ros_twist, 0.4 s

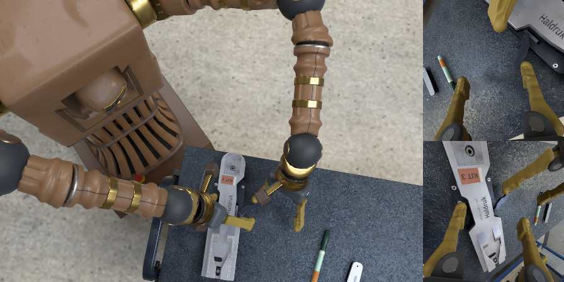R 521 98 714, 30 43 -85, 84 30 45, 99. L 583 193 696, 34 -39 -85, -92 -31 -22, 100. Camera 552 44 1611, -21 13 -97, 57 82 -2

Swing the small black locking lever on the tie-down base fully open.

right_twist: {linear: {x: 0.000, y: 0.000, z: 0.000}, angular: {x: 0.00, y: 0.00, z: 0.00}}
right_gripper: {position: 0.100}
left_twist: {linear: {x: 0.021, y: -0.003, z: 0.002}, angular: {x: 0.00, y: -0.04, z: -0.01}}
left_gripper: {position: 0.100}
